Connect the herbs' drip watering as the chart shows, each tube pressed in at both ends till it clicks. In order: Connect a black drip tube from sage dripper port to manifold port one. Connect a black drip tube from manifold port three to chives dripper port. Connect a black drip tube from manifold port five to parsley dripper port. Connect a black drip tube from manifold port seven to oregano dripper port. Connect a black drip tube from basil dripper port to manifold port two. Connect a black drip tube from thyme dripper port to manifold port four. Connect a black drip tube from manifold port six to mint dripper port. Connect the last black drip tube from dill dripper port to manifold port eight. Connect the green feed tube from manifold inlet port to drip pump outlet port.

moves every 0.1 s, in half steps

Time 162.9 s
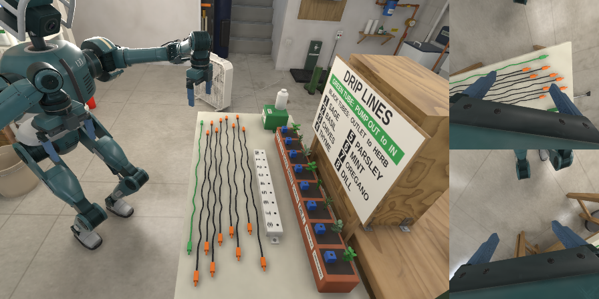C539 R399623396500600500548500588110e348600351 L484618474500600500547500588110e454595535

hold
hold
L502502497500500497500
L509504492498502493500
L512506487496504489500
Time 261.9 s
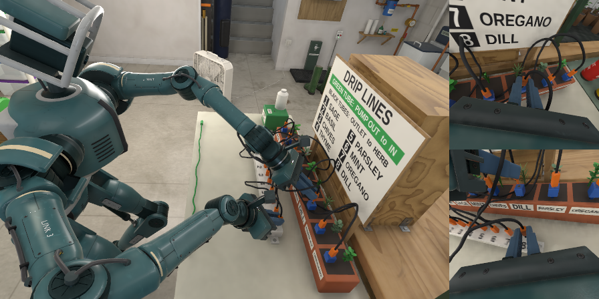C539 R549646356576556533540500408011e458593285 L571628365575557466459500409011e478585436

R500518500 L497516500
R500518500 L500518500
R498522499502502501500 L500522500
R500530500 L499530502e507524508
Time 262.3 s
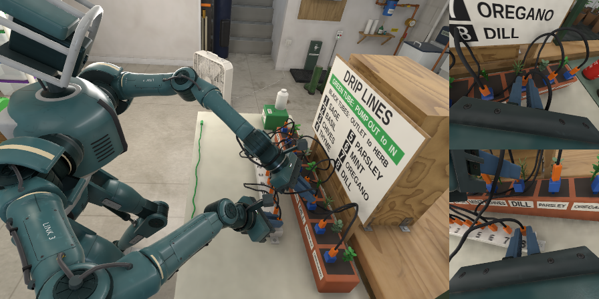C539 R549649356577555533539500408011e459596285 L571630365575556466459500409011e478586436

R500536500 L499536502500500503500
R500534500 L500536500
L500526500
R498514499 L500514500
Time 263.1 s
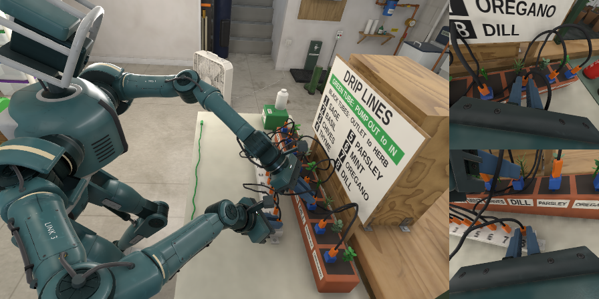C539 R549650356576556533539501408011e459596285 L571632365574557466458499409011e479588437

hold
R498500499 L499498502
R498500499500500500515 L500498500500500500514
R498502499500500500506 L500498500500500500506
hold
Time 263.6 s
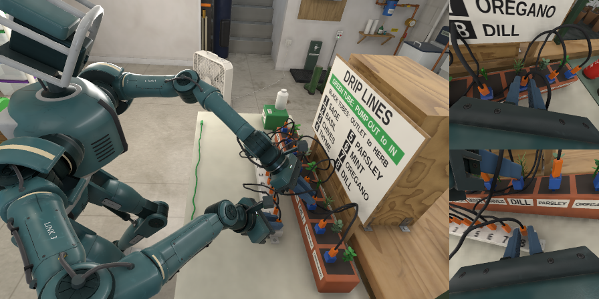C539 R549650356576556533540501408017e459596285 L571632365574557465458499409016e479588437

hold
R498498499 L498496503
R492492497 L483484510
R485484494499500502500 L464468518503502502500
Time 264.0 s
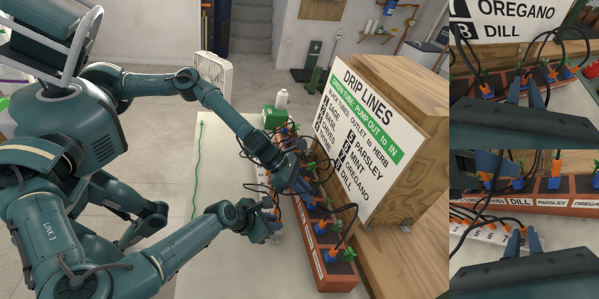C539 R549650356576556533539501408017e458596285 L571631365574557466458499409017e479585439

R478478493495498504500 L446452529511506508500
R473474490491494506500 L432446537520512513500
R467474488483488510500 L425450549525516516500
R464474488476484515500 L424458561526518519500
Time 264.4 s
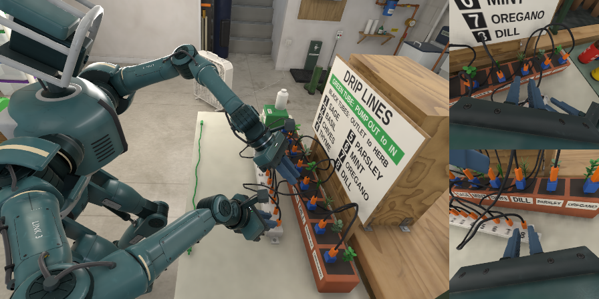C539 R542644354572562532544496410017e454590282 L556619373567567468451507413017e476571452

R461478488473482520500 L429472571524516518500
R457482490471480518500e488450506 L431486581527516518500
R456484489471482518500 L438500586527518518500
R457486487471482518500 L443508589526518519500e478480566
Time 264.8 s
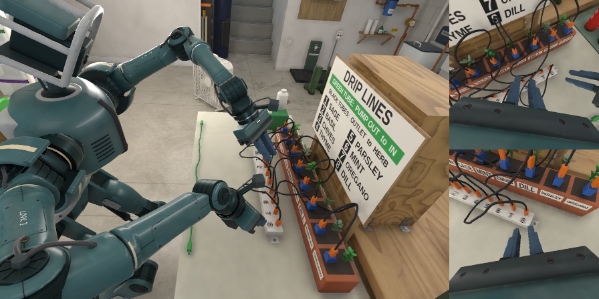C539 R533640351558577526557484419017e451579283 L541616391554580475440516422017e472564468

R457488490473482520500 L446514592526516519500e476486562
R454488491473482520500 L445514593527516518500
R454486491471482518500 L445514596527516518500
R456488492471482518505 L448510596527516520505
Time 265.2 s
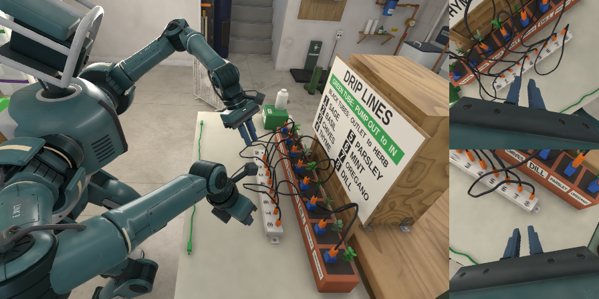C539 R523637349544588516570478432017e450574285 L529618411541590485429522434017e466561482

R456490492471482518500 L449512594527516520500
R454490491471482518500 L450512593527516518500
R453490489471482518497 L449512594527516518497e471496546
R454492491473482520500 L449510591526516519500e469496542
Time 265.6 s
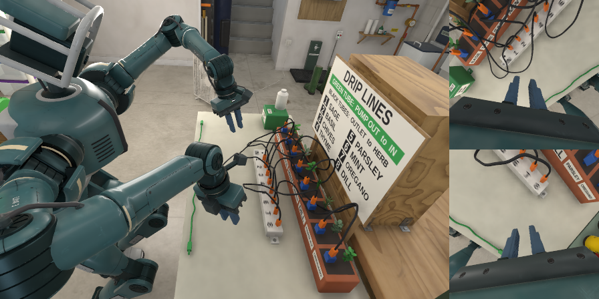C539 R513634347530595501582475448019e451569288 L518621431528596500418524447018e460561493

R454494491473482520500 L447508590526516519500e469500542
R454494491472482517500 L447510593527516518500e469502542
R453494492471482518500 L448510596527518518500e469504542
R454498491473482520500 L450508593526516519500e468506539
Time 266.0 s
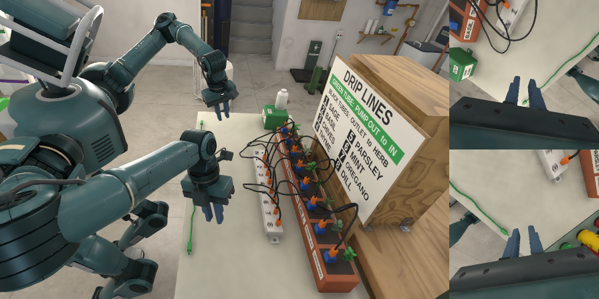C539 R503633345518597484591478465019e453564293 L507623451517597516410521463018e453561503

R456502489473482520505 L450510593526516519505e467508538
R456508489471482518500 L447510593527516518500e464510538
R459516492471482518500 L446514592527516518500e464514538
R463522492472482517497 L448520589527516518497e466518535
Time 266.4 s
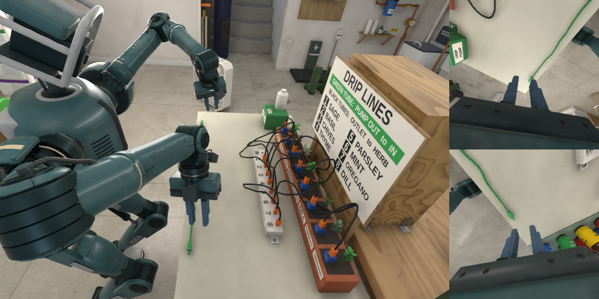C539 R494635343508593465597485483024e456561299 L495625471507594533404515477023e445564512

R469530494474482518500 L452530587527516518500e469522534
R477536498474482518500 L459538582525516516500e474526531
R487538498475484516500 L468550566524514515500e490524520
R494534498480488513500 L478560546522512514500
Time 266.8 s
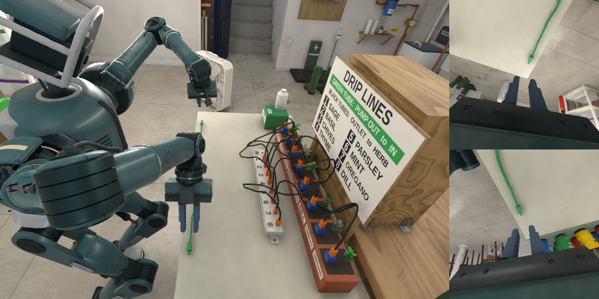C539 R488642342502585448600496498021e463561308 L486634488501587549401506491020e439569518

R498530499487492508500 L486560525517510510500
R500528500 L492554511513508510500e526522495
R500522500e507506510 L496544505e523528500
R500516500 L500532500e513524502
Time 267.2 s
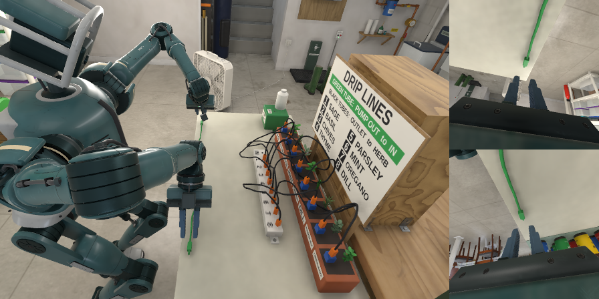C539 R488648341501582443600500502021e467563312 L484646492498582558400500497020e444574518

R500508500500500500500 L500516500
hold
hold
hold
